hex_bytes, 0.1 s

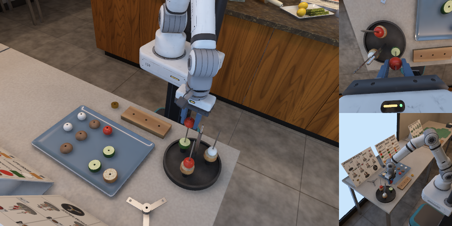R 121 542 520, 0 100 0, -88 0 48, 34. Base. Camera 708, 7 70 71, 99 -10 0

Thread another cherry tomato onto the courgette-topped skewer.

8077FE856800800800B81800800800
